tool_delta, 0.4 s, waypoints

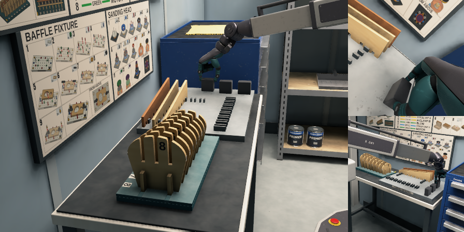R 131 435 1565, 0 100 0, -97 0 26, 25, tips 15 14 122, 15 78 123, 7 32 75, -8 29 68, -16 30 59. Base. Camera 518, -1 36 93, 100 4 0

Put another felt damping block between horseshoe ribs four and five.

R522504460500500502485t501515497i503483498m500500496r500500496l500500499 B500500500
